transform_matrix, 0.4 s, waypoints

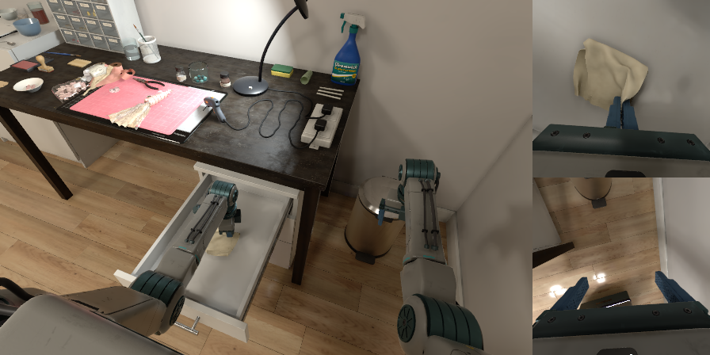R 713 -168 670, -1 -16 -99, -14 -98 16, 110. L 602 348 514, -1 0 -100, 92 40 0, 2. Head 21 46. Camera 130 30 1371, 65 25 -72, 36 -93 0
right matrix: 0.990 -0.139 -0.011 0.713 -0.139 -0.978 -0.159 -0.168 0.012 0.159 -0.987 0.670; gripper: 0.110
left matrix: -0.396 0.918 -0.006 0.602 0.918 0.396 0.003 0.348 0.005 -0.005 -1.000 0.514; gripper: 0.002
head: 0.367 0.804

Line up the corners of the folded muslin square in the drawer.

right matrix: 0.991 -0.132 -0.012 0.713 -0.132 -0.979 -0.154 -0.169 0.009 0.154 -0.988 0.670
left matrix: -0.400 0.916 -0.008 0.606 0.916 0.400 -0.005 0.344 -0.002 -0.009 -1.000 0.516; gripper: 0.000
head: 0.372 0.807
